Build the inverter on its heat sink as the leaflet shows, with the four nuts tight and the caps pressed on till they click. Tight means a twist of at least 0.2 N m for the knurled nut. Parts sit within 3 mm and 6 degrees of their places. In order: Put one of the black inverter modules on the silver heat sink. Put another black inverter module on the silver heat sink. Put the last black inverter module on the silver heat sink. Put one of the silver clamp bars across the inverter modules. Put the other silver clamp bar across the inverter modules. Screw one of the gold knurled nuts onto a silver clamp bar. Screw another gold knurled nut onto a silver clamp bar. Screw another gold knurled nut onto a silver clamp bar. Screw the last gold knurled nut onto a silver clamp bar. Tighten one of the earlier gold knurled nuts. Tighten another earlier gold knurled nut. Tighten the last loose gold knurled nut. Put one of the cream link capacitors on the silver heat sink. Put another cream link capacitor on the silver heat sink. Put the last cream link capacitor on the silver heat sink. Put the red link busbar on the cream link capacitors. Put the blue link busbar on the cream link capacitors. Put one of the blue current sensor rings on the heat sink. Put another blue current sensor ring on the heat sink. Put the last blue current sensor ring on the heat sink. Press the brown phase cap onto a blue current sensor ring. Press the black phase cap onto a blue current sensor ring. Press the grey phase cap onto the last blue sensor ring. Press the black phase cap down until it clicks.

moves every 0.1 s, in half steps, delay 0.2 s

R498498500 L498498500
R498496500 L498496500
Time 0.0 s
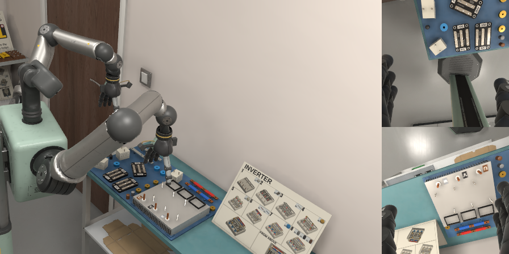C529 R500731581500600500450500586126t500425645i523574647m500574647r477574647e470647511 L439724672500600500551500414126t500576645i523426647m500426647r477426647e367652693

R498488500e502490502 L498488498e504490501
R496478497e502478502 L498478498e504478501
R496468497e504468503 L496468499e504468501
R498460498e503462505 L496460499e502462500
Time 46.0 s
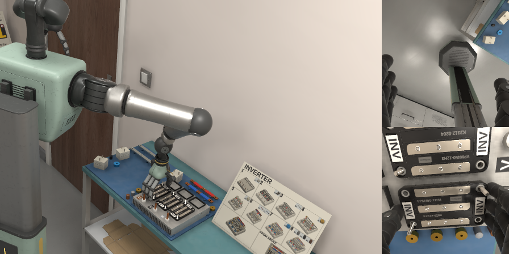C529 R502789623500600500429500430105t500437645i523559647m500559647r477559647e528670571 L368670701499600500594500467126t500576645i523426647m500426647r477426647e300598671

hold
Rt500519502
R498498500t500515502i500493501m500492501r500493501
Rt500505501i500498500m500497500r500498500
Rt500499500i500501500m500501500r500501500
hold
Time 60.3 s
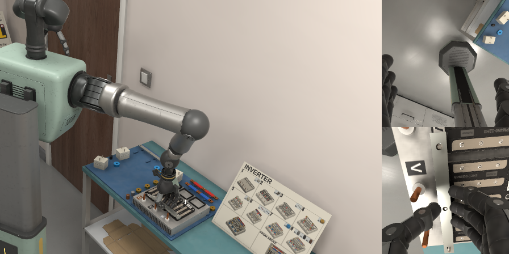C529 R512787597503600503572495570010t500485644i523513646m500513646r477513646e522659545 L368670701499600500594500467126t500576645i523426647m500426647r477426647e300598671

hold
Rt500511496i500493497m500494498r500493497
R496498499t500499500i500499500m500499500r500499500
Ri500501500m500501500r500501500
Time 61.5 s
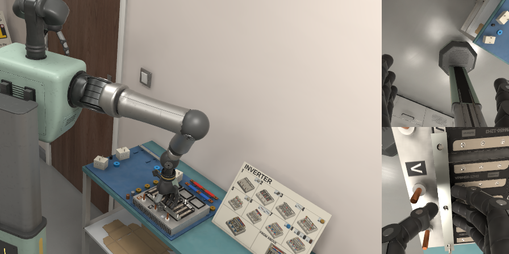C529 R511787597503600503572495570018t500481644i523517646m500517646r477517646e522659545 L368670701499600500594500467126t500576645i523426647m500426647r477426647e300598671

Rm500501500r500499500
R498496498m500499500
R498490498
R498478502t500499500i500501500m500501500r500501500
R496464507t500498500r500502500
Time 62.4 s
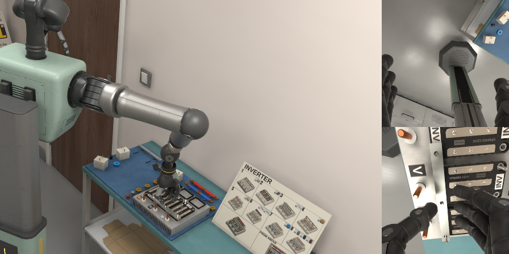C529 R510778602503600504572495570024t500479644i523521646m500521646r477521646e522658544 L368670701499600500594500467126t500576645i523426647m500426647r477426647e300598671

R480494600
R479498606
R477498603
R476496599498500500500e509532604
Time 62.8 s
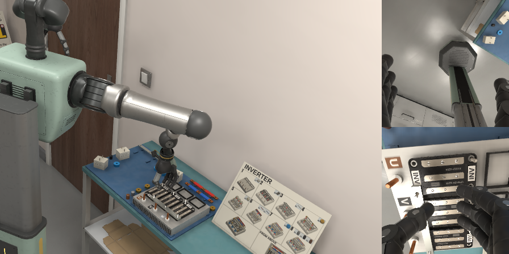C529 R507776624502600503572496570028t500476645i523523646m500522646r477523646e527668561 L368670701499600500594501467126t500576645i523426647m500426647r477426647e300598671

R475494601e503528605
R477494603500500500500
R476500599
R477502603500500500500
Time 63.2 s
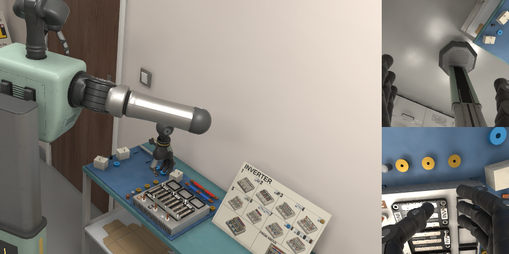C529 R502776646502600502572497570029t500476645i523523646m500522646r477523646e527675583 L368670701499600500594500467126t500576645i523426647m500426647r477426647e300598671

R477502603
R477504602500500500500
R478506600500500500500e461512600
R477506602
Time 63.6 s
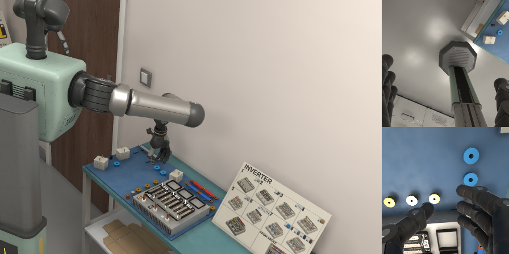C529 R497777669501600501572498569029t500476645i523523646m500522646r477523646e522680605 L368670701499600500594500467126t500576645i523426647m500426647r477426647e300598671

R480506600500500500500
R477506602
R477506602500500500500
R478506600
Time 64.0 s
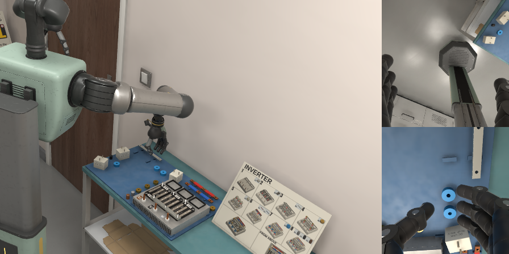C529 R492778692500600500572500569029t500476645i523523646m500522646r477523646e510682626 L368670701499600500594500467126t500576645i523426647m500426647r477426647e299598671

R482512590
R486522571
R490532549
R495540525
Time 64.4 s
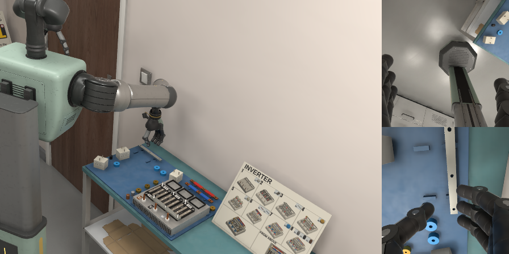C529 R488782712500600499572501570029t500476645i523523646m500522646r477523646e493684644 L368670701499600500594500467126t500576645i523426647m500426647r477426647e299598671

R498538508
R500530498
R501516496
R501504496500500500500
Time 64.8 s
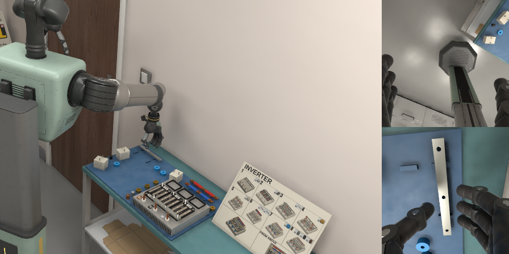C529 R487790716500600500572500569029t500476645i523523646m500522646r477523646e482688649 L368670701500600500594500467126t500576645i523426647m500426647r477426647e299598670

hold
hold
hold
hold
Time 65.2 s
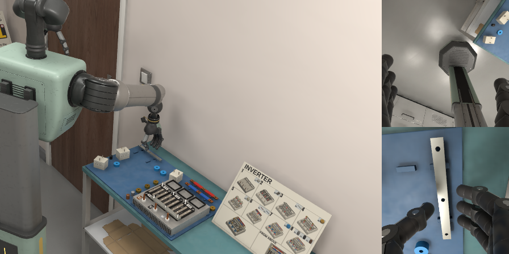C529 R487791716500600500572500570029t500476645i523523646m500522646r477523646e481688650 L368670701500600500594500467126t500576645i523426647m500426647r477426647e299598670

hold
R502498492
hold
hold
hold
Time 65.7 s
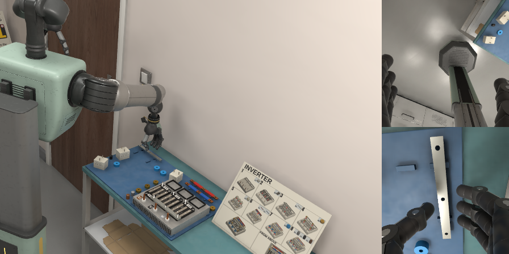C529 R488791716500600500572500569029t500476645i523523646m500522646r477523646e482688649 L368670701500600500594500467126t500576645i523426647m500426647r477426647e299598671

R497506493
R498516491
R498524489
R498526491
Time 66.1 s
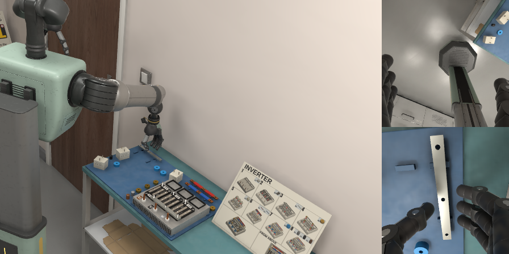C529 R487793715500600499572500569029t500476645i523523646m500522646r477523646e481690649 L368670701500600500594500467126t500576645i523426647m500426647r477426647e299598671

R499522494
R499514494
R499504494
hold
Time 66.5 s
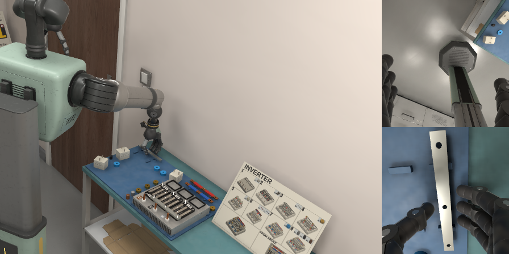C529 R487798715500600499572501569029t500476645i523523646m500522646r477523646e477693650 L368670701500600500594500467126t500576645i523426647m500426647r477426647e299598671

Rt500501500i500499500m500499500r500499500
Rt500505500i500496500m500496500r500496500
Rt500508500i500492500m500492500r500492500
Ri500490500m500490500r500490500
Ri500496500m500496500r500496500
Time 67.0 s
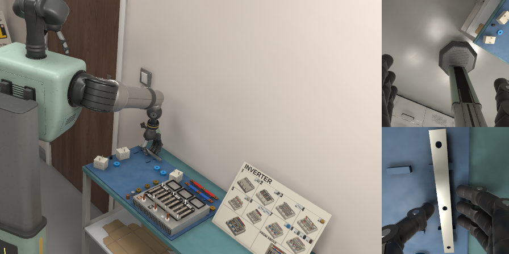C529 R487799715500600500572500569024t500478645i523521646m500520646r477521646e476693650 L368670701500600500594500467126t500576645i523426647m500426647r477426647e299598671

Rt500505500i500496500m500496500r500495500
Rt500505498i500499499m500498499r500498499
Rt500514494i500494498m500493497r500493497
Rt500522489i500489496m500488495r500489495
Rt500522488i500488495m500488495r500488495
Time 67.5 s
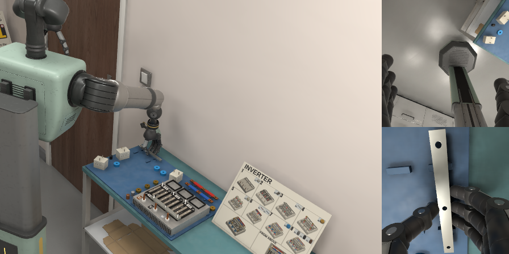C529 R487798715500600500572500569013t500484645i523514646m500514646r477514647e476693650 L368670701500600500594500467126t500576645i523426647m500426647r477426647e299598671

Rt500523488i500487495m500487495r500487495
R499492496m500486495
R499486496
R499472494
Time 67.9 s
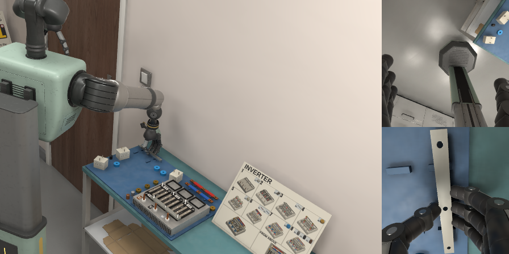C529 R487799715500600500572500569010t500486644i523514646m500514646r477514646e477692650 L368670701500600500594500467126t500576645i523426647m500426647r477426647e299598671

R499462494
R499460494
R499464494e518478500
R499476494
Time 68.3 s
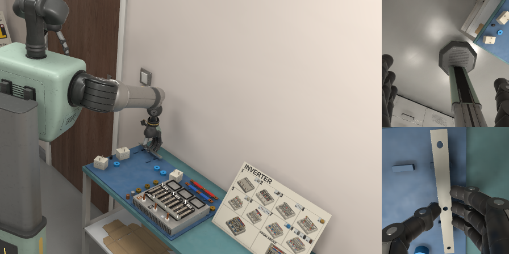C529 R487793715500600500572500569010t500486644i523514646m500514646r477514646e483689648 L368670701500600500594500467126t500576645i523426647m500426647r477426647e299598670

hold
hold
R498498498
hold
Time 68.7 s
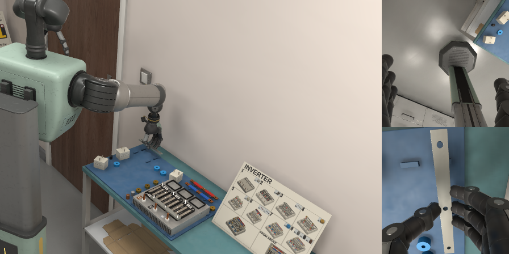C529 R487789715500600500572500569010t500486644i523514646m500514646r477514646e486687648 L368670701500600500594500467126t500576645i523426647m500426647r477426647e299598670

hold
R504494482
R509490465
R518488442
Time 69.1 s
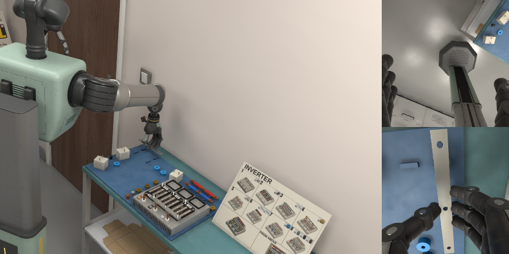C529 R487789715500600500572500570010t500486644i523514646m500514646r477514646e487687647 L368670701500600500594500467126t500576645i523426647m500426647r477426647e299598670

R526484424502500500500
R531480408
R532478402500500500500
R532478400500500498500e566482417
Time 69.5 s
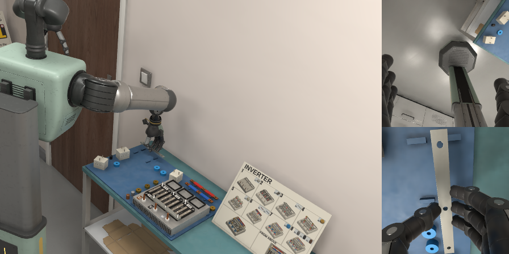C529 R492787701501600501572499569010t500486644i523514646m500514646r477514646e505686631 L368670701500600500594500467126t500576645i523426647m500426647r477426647e299598670

R532478402
R531478400
R531480400500498500500
R532482400
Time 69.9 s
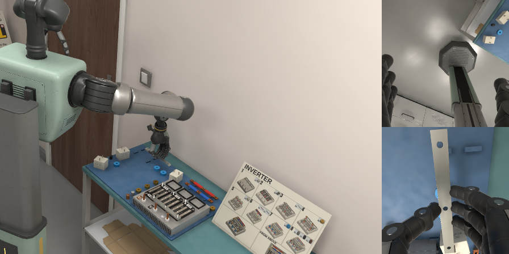C529 R500783680502600501572498569010t500486644i523514646m500514646r477514646e519682611 L368670701500600500594500467126t500576645i523426647m500426647r477426647e299598670

R533486399500500500500t500522490m500485494
R533488399
R532490400500500500500
R532490400500500498500
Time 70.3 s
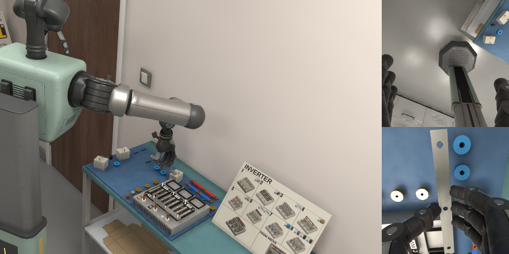C529 R507780658502600502571497570010t500486644i523514646m500513646r477513646e526677589 L368670701500600500594500467126t500576645i523426647m500426647r477426647e300598671

R531490400
R530492402t500520490i500488495m500487494r500488495
R529496410
R523500427
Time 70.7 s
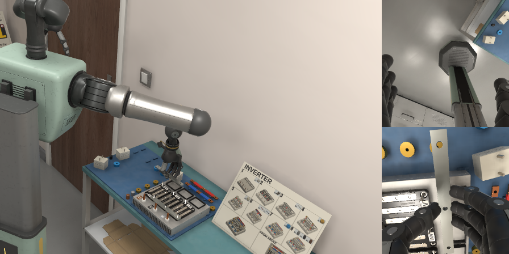C529 R515778636503600502571496570010t500485644i523513646m500513646r477513646e528671569 L368670701499600500594500467126t500576645i523426647m500426647r477426647e300598671

R515506448
R506510471500500498500
R502508488
R498502498
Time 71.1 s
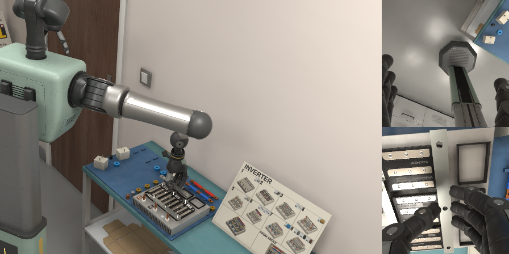C529 R520779622503600502571496570010t500485644i523513646m500513646r477513646e526667559 L368670701499600500594500467126t500576645i523426647m500426647r477426647e300598671

hold
hold
hold
hold
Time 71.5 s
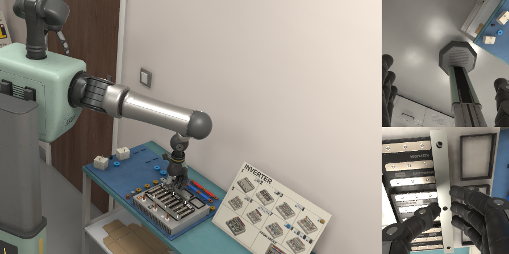C529 R520781621504600502571495570010t500485644i523513646m500513646r477513646e526667559 L368670701499600500594500467126t500576645i523426647m500426647r477426647e300598671

hold
R496498501
R495498503
hold
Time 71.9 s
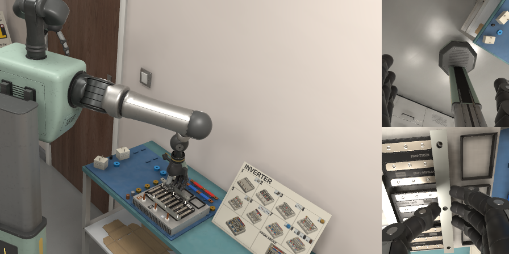C529 R520781621504600503571495570010t500485644i523513646m500513646r477513646e526667559 L368670701499600500594500467126t500576645i523426647m500426647r477426647e300598671

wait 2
R498498500
R498500500
R498504500
R498506500
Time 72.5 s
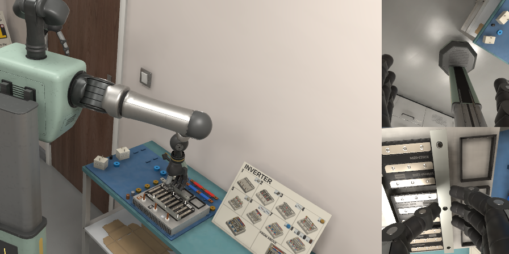C529 R520781622504600503571495570010t500485644i523513646m500513646r477513646e526667559 L368670701499600500594500467126t500576645i523426647m500426647r477426647e300598671

R498508500
R498508500
R496504497
hold
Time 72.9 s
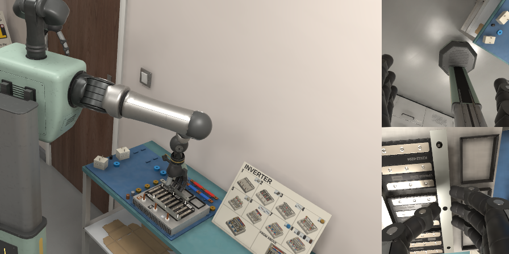C529 R520783622504600502571495570010t500485644i523513646m500513646r477513646e527668560 L368670701499600500594500467126t500576645i523426647m500426647r477426647e300598671

hold
R498496500
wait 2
R498504500
R498510500
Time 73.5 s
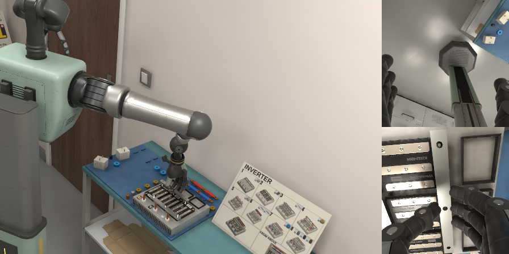C529 R520784622504600502571495570010t500485644i523513646m500513646r477513646e527668560 L368670701499600500594500467126t500576645i523426647m500426647r477426647e300598671

R496510497
R496506497
hold
R498498500
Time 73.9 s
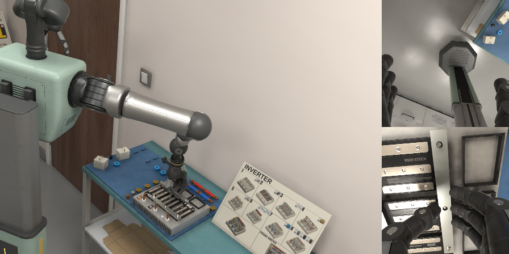C529 R520786622504600502571495570010t500485644i523513646m500513646r477513646e527669561 L368670701499600500594500467126t500576645i523426647m500426647r477426647e300598671

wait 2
R498500500t500510496i500494498m500493497r500494498
Rt500501500i500499500m500499500r500499500
Rt500499500i500501500m500501500r500501500
hold
Rt500499500i500501500m500501500r500501500
Rt500499500
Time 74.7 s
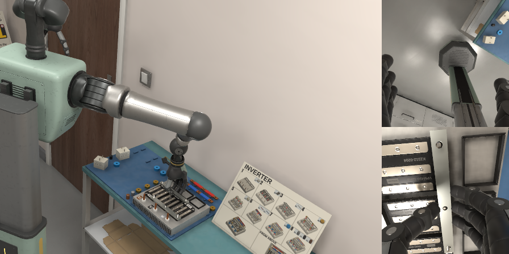C529 R520786622504600502571495570013t500484644i523515646m500515647r477515646e527669561 L368670701499600500594500467126t500576645i523426647m500426647r477426647e300598671

Rt500496500i500503500m500503500r500503500
hold
Rt500496500
hold
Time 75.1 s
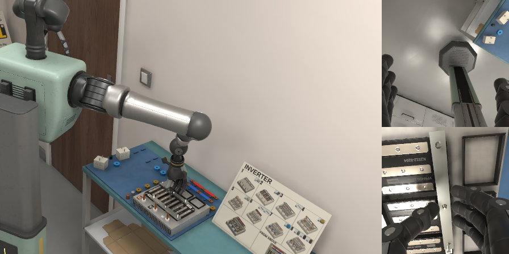C529 R520786622504600503571495570017t500482644i523517646m500517647r477517646e527669561 L368670701499600500594500467126t500576645i523426647m500426647r477426647e300598671

R496498497t500497501
Rt500497501
hold
R498496498
R498486500
R498472500t500500501
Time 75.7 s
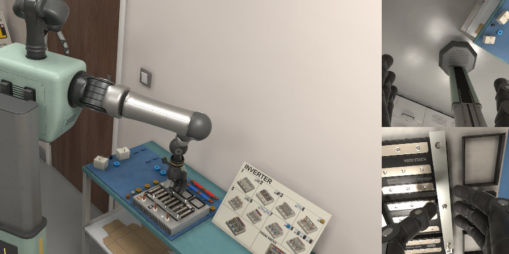C529 R520786622504600502571495570021t500480644i523518646m500518647r477518646e527669561 L368670701499600500594500467126t500576645i523426647m500426647r477426647e300598671

R498466500m500501500r500501500
R496468499i500501500
R496478499
R498490498
